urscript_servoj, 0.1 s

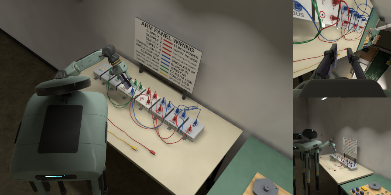R joints -22 90 53 108 -131 -88 -68, 484 -315 235, -48 -53 -70, -32 -64 70, 28. Torso joints 604. Base. Camera -830 -278 1586, 66 -7 -74, -5 -100 6
servoj([-0.3769, 1.5767, 0.9256, 1.8876, -2.2944, -1.5316, -1.1941])
rq_move(195)
set_torso([0.604])
set_base([0.000, 0.000, 0.0000])

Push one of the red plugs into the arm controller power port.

servoj([-0.3106, 1.5639, 0.8976, 1.9845, -2.2501, -1.4842, -1.0410])
set_torso([0.603])
set_base([0.000, 0.000, -0.0002])
